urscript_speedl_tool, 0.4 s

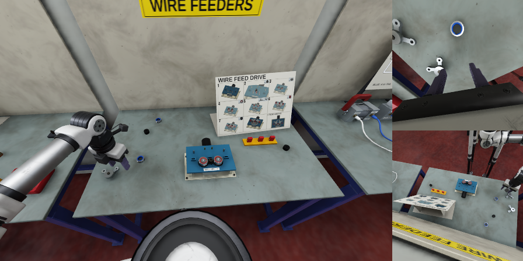R -301 514 300, 1 100 0, 97 -1 -26, 54. Base. Head -4 47. Camera 601, 0 73 69, 100 0 0

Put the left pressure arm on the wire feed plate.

speedl(in_tool([-0.036, -0.122, 0.052, -0.01, 0.01, -0.34]), a=5)
rq_move(129)
set_base([0.000, 0.000, 0.000])
set_head([0.00, 0.00])
